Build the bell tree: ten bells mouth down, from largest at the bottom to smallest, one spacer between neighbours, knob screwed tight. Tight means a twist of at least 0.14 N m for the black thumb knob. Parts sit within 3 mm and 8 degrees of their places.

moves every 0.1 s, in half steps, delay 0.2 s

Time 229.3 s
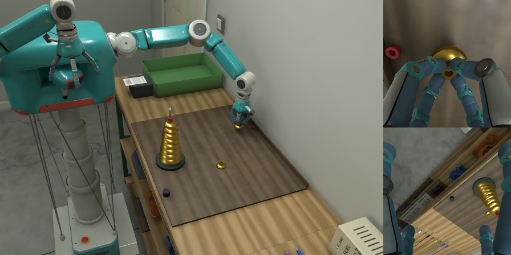C536 R409635499500600500594500535126t500427623i572500623m500572623r428500623e346613484 L562730574500600500459500409012t500513623i511500624m500488624r485500623e511639610

L435430457i485501492r515501493
L435432457
L435434457t500489494i485501492r515501492
L436432455i485502492r515502492
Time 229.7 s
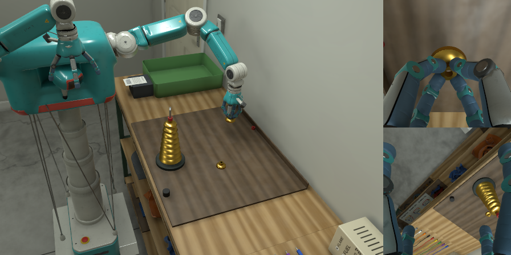C536 R409635499500600500594500535126t500427623i572500623m500572623r428500623e346613484 L549715565500600500459500409012t500513624i511500624m500488623r486500624e508628615

L434432454i485502492r515502492
L433432456i485502492r515502492
L435430457i485502492m499513493r515502492
L435430457i485502492r515502492
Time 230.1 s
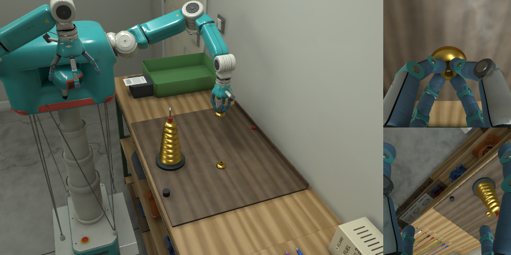C536 R409635499500600500594500535126t500427623i572500623m500572623r428500623e346613484 L535701555500600500459500409012t500513624i511500624m500488623r486500624e506623617

L433432456i485502492r515502492
L433432456i485502492r515502492
L435432457i485502492r515502492
L434434454i485503492m499513494r515503492
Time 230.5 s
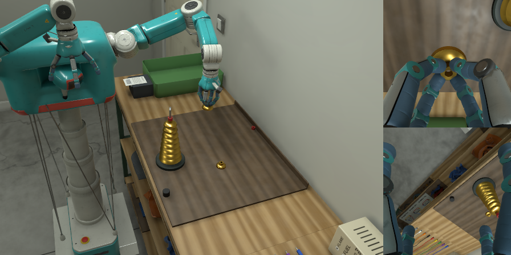C536 R409635499500600500594500535126t500427623i572500623m500572623r428500623e346613484 L521687545500600500459500409012t500513624i511500624m500488623r486500623e506622616

L431436451i486503492m499512494r515503492
L429442451i486503492m499512494r515503492e517514440
L426450452i486503492m499512494r515503492
L426470452i486503492m499512494r515503492
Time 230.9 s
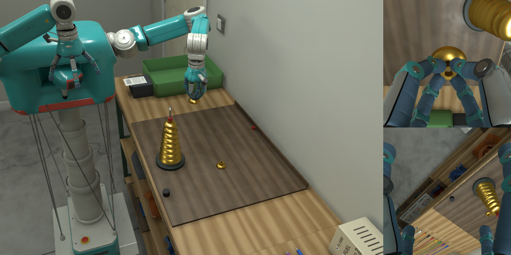C536 R409635499500600500594500535126t500427623i572500623m500572623r428500623e346613484 L507673535500600500459500409012t500513624i511500624m500488624r486500623e509626607

L430494453i486503492m499512494r515503492
L444514463t500488494i486503493m499512494r515503492
L460526474i486503493m499512494r515503492
L477526487i486503493m499512494r515503492
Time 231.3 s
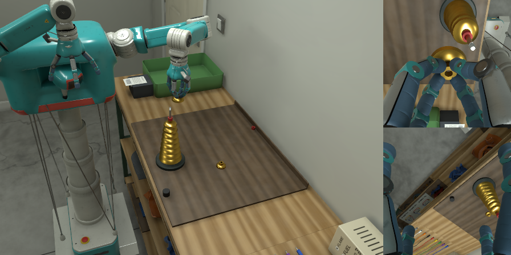C536 R409635499500600500594500535126t500427623i572500623m500572623r428500623e346613484 L491667524500600500459500409012t500513624i511500624m500488624r486500623e512629592

L490520497i485503492m499512494r515503492
L498510501i485503492m499512494r515503492
Li486503492m499512494r515503492
Li486503492m499511494r515503492
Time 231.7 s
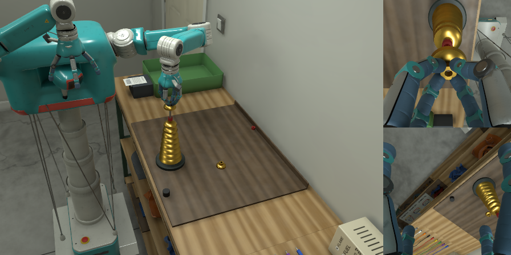C536 R409635499500600500594500535126t500427623i572500623m500572623r428500623e346613484 L485673521500600500459500409012t500513624i511500624m500488624r486500623e512632586

Li486503492m499511494r515503492
Li486504492m499511494r515503492
Li486504492m499511494r515504492
L500498500i486504492m499511494r515504492
L500500500t500488493i486504492r515504492
L502504501i486504493m499511495r515504492
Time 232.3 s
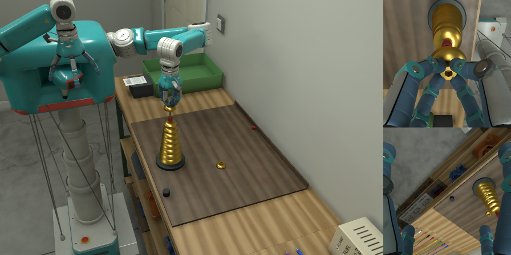C536 R409635499500600500594500535126t500427623i572500623m500572623r428500623e346613484 L485673521500600500459500409012t500513624i511500624m500488624r486500623e512633587

L500504500i486504493m499511495r515504492
L499504502i486504493m499511495r515504492
L498506501i486504492m499511494r515504492
Li486504492m499511494r515504492
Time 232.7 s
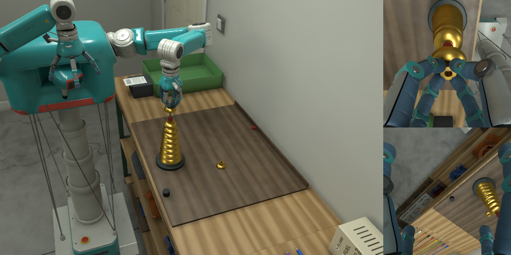C536 R409635499500600500594500535126t500427623i572500623m500572623r428500623e346613484 L486675520500600500459500409012t500513623i511500624m500487624r486500623e512633586

Li486504492m499511494r515504492
Li486504493m499511495r515504492
Li486504493m499511495r515504492
Li486504493m499511495r515504492
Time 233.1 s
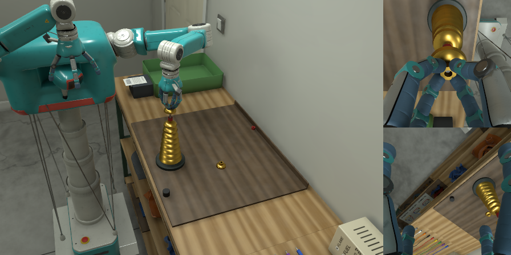C536 R409635499500600500594500535126t500427623i572500623m500572623r428500623e346613484 L486676520500600500459500409012t500513623i511500624m500487624r486500623e512634587

L499498502i486504492m499511495r515504492
L499500502i486504492m499511495r515504492
L499514502i486504492m499511495r515504492
L498528501i486504493m499511495r515504492
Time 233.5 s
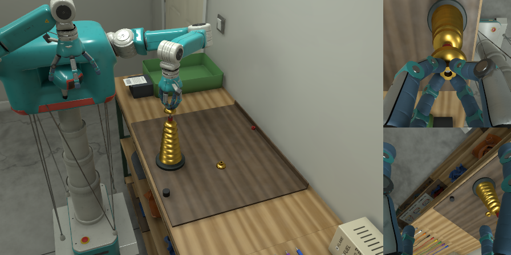C536 R409635499500600500594500535126t500427623i572500623m500572623r428500623e346613484 L486676520500600500459500409012t500512623i511500624m500487624r486500623e512634587

L498536501i486504493m499511495r515504492
L500534500i486504493m499511495r515504492
L500526500i486504492m499511494r515504492
L499516502i486504492m499511494r515504492
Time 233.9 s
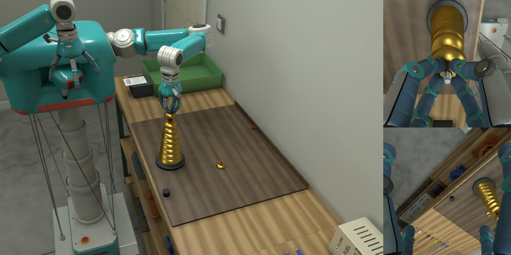C536 R409635499500600500594500535126t500427623i572500623m500572623r428500623e346613484 L485682520500600500459500409012t500512623i511500624m500487624r486500623e513635587

L499506502i486504492m499511494r515504492
Li486504493m499511495r515504492
Li486504493m499510495r515504492
Li486504493m499510495r515504492
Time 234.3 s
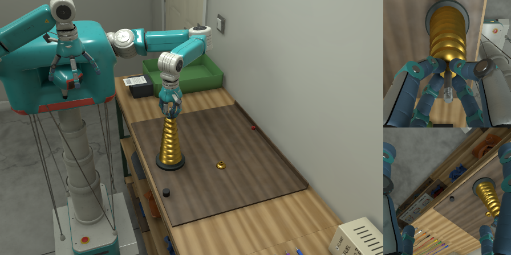C536 R409635499500600500594500535126t500427623i572500623m500572623r428500623e346613484 L486686520500600500459500409012t500512623i511500624m500487624r486500623e513637587

Lt500491496i489503495m499508497r512503495
Lt500497499i496501499m500503499r504501499
Lt500501500i501500500m500499500r499500500
Lt500502500i502500500m500498500r498500500
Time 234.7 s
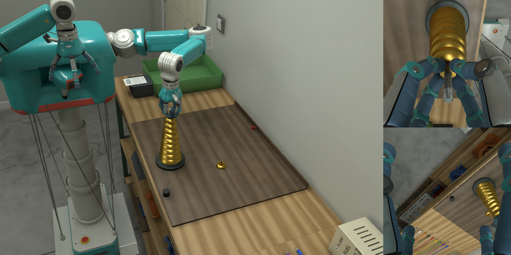C536 R409635499500600500594500535126t500427623i572500623m500572623r428500623e346613484 L486686520500600500459500409012t500512623i511500624m500487624r486500623e513637587

Lt500503499i503500499m500497499r497500499
Lt500504499i504500499m500496499r496500499
Lt500510499i512500499m500489499r490500499
Lt500508500m500491500r493500500
Li508500500
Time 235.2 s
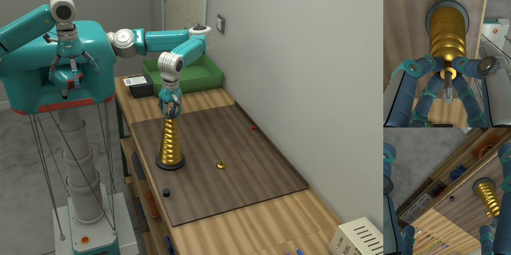C536 R409635499500600500594500535126t500427623i572500623m500572623r428500623e346613484 L486686520500600500459500409019t500516623i514500624m500484624r483500623e513637587

hold
L498494501i501500500
L498482501
L499466502
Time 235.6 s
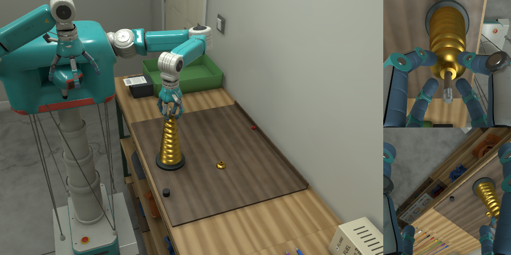C536 R409635499500600500594500535126t500427623i572500623m500572623r428500623e346613484 L486686520500600500459500409035t500524623i524500623m500476623r476500623e513637587

L503444503
L512428510501500498500
L534440535501500496500
L556464560
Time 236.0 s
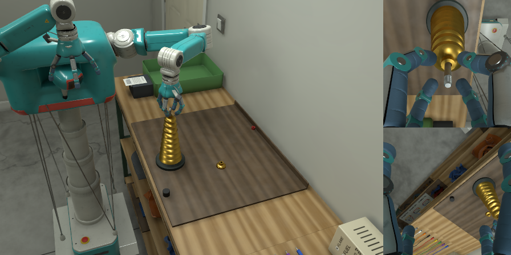C536 R409635499500600500594500535126t500427623i572500623m500572623r428500623e346613484 L486680520500600500458500409036t500524623i524500623m500475624r476500623e513635587

L567494573501500496500
L570518576501500496500
L567534571501500496500
L566542569502500494500
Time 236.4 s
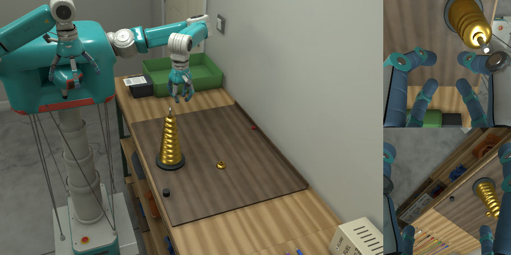C536 R409635499500600500594500535126t500427623i572500623m500572623r428500623e346613484 L496672530502600500459501409036t500524623i524500623m500475624r476500623e511628600

L566544567502500494500
L566544567502500494500
L566542569502500494500
L564542568502500494500e476480533
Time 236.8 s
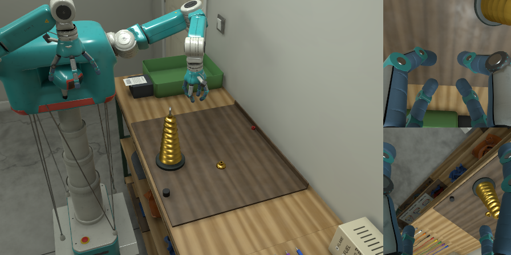C536 R409635499500600500594500535126t500427623i572500623m500572623r428500623e346613484 L511682545505600502459504409036t500524623i524500623m500475624r476500623e505620617

L564544568502500494500
L566544569502500494500
L566542569504500495500
L566540569502500494500
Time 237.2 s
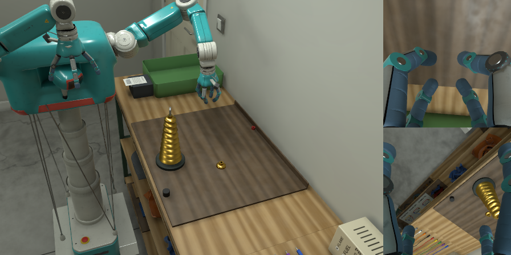C536 R409635499500600500594500535126t500427623i572500623m500572623r428500623e346613484 L525692560509600503459506409036t500524623i524500623m500475624r476500623e499615624

L566544569502500494500
L566544569502500494500
L564544566502500494500
L564544566502500494500
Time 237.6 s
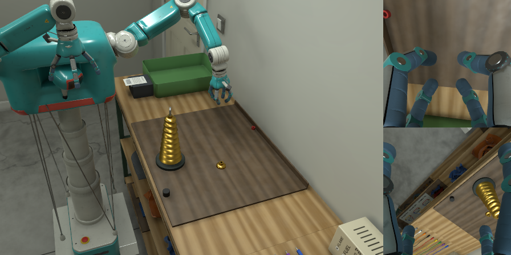C536 R409635499500600500594500535126t500427623i572500623m500572623r428500623e346613484 L540702575513599504459509409036t500524623i524500623m500475624r476500623e498614626

L564546566502500494500
L564548566
L559550563501500496500
L551550556
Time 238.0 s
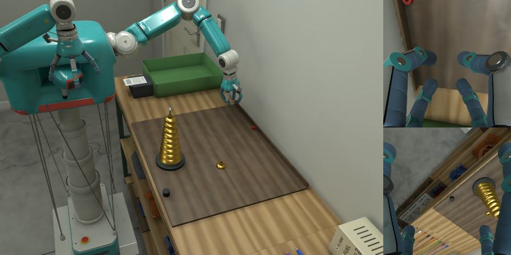C536 R409635499500600500594500535126t500427623i572500623m500572623r428500623e346613484 L554712589517598506459512409036t500524623i524500623m500475624r476500623e500617624

L540548543501500496500
L529546529
L517538515
L507528506
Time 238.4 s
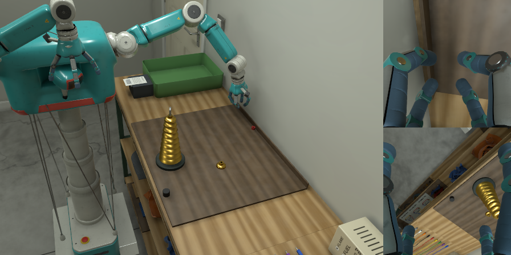C536 R409635499500600500594500535126t500427623i572500623m500572623r428500623e346613484 L566724601519598506460514410036t500524623i524500623m500475624r476500623e505625620

L501514502
hold
hold
B501500500
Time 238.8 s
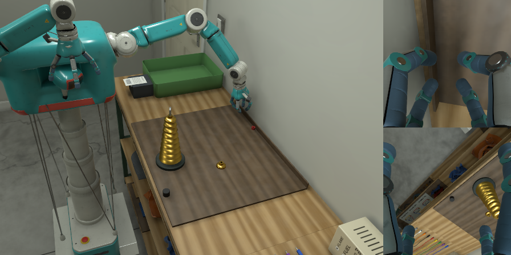C536 R409635499500600500594500535126t500427623i572500623m500572623r428500623e346613484 L568731603519598507460514410036t500524623i524500623m500475624r476500623e507630618

B509500500
B524500500
B538500500
B546500500
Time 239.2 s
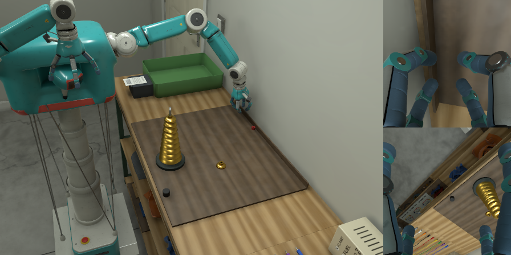C536 R409635499500600500594500535126t500427623i572500623m500572623r428500623e347613482 L569731602519598506460514409036t500524623i524500623m500475624r476500623e508630617

B549500500
B546500500
L498496506 B536500500
B521500500
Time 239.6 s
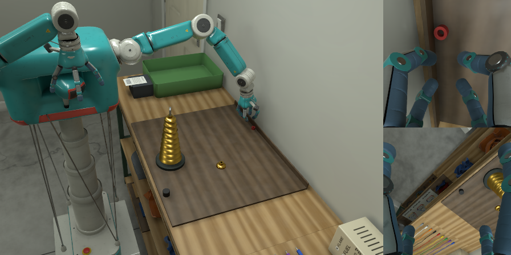C536 R417635479500600500594500535126t500427623i572500623m500572623r428500623e353613464 L575731584519598507460514410036t500524623i524500623m500475624r476500623e514630599

hold
hold
hold
hold
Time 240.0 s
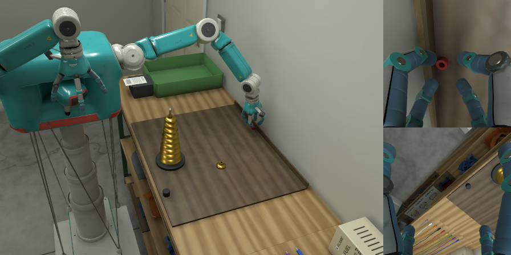C536 R420635470500600501594500535126t500427623i572500623m500572623r428500623e357613455 L579731575519598507460514410036t500524623i524500623m500475624r476500623e518630590

hold
hold
hold
hold
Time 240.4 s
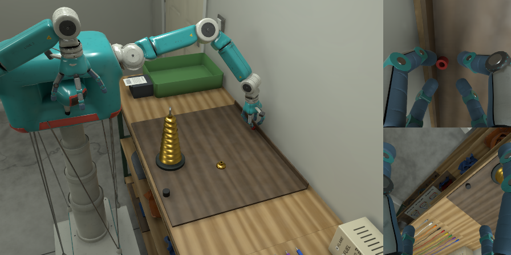C536 R420635470500600500594500535126t500427623i572500623m500572623r428500623e357613455 L579731574519598507460514409036t500524623i524500623m500475624r476500623e518630590

hold
R500498500 L500502500
L499520502
L499538502
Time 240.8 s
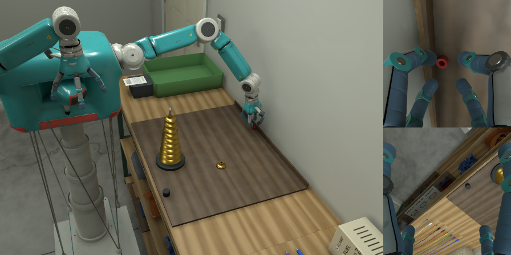C536 R420635471500600500594500535126t500427623i572500623m500572623r428500623e357613455 L579731575519598507460514409036t500524623i524500623m500475624r476500623e518630590

L502542501
L502534501502500501500
L500522500
L498514501
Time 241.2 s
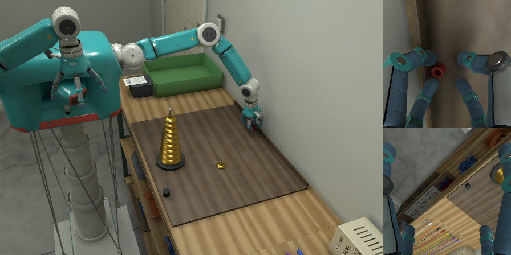C536 R420635471500600500594500535126t500427623i572500623m500572623r428500623e357614455 L579738575519598507460514409036t500524623i524500623m500475624r476500623e520634588

L496506501
L492504498
L483502495
L471500492
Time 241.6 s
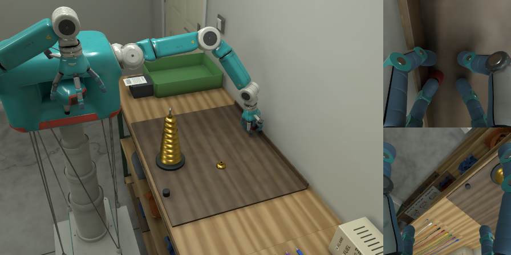C536 R420635471500600500594500535126t500427623i572500623m500572623r428500623e357614455 L579741575519598507460515410035t500524623i524500623m500476623r476500623e520637587

L467498491
L470498489m500501500
L481496495
L492490500
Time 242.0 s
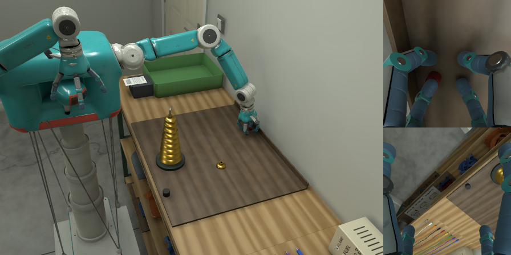C536 R420635471500600500594500535126t500427623i572500623m500572623r428500623e357614455 L574742573519598508460515410036t500524623i524500623m500475623r476500623e520635588

L499482502m500501500
L505476504
L508472515497500512500
L510472524492500521500
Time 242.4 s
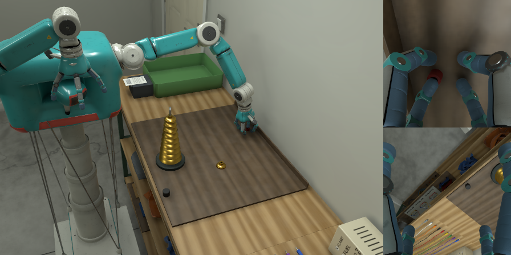C536 R420635471500600500594500535126t500427623i572500623m500572623r428500623e357614455 L572740573519598507460515410036t500524623i524500623m500475623r476500623e519632589

L511482526491500524500
L512492522491500524500
L509496513493500517500
hold
